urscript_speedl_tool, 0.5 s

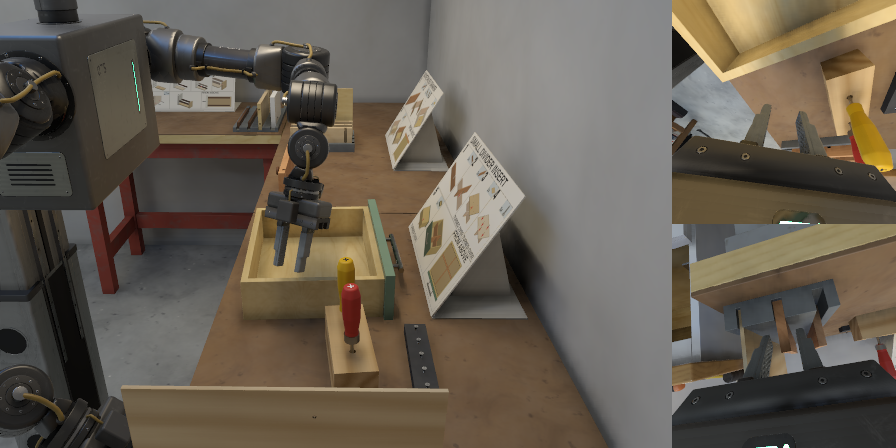R -206 588 500, 79 62 -2, 2 0 100, 34. L -85 495 897, -18 94 -29, 85 0 -52, 36. Base. Camera 1469, 0 42 91, 100 0 0

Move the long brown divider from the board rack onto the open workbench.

speedl(in_tool([0.000, -0.002, 0.024, 0.00, 0.00, 0.00]), a=5) # right
rq_move(176) # right
speedl(in_tool([0.000, 0.000, 0.000, 0.00, 0.00, 0.00]), a=5) # left
rq_move(171) # left
set_base([0.000, 0.000, 0.000])
